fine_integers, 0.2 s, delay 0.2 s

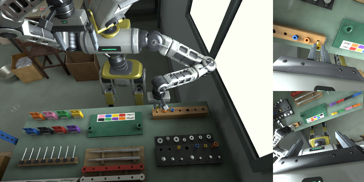R 275 -51 545, 0 0 -100, 0 -100 0, 110. L 275 249 124, 0 0 -100, 11 -99 0, 15. Base. Camera 715 207 881, -58 -9 -81, -7 100 -6
27482,-5106,54465,-31411,14,12,11000,27473,24921,12432,-31363,-1717,-12,1496,0,0,0

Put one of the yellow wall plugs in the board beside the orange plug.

27486,-5109,54443,-31412,13,9,11000,27271,24902,12100,-31367,-1714,4,0,-8,-4,-1
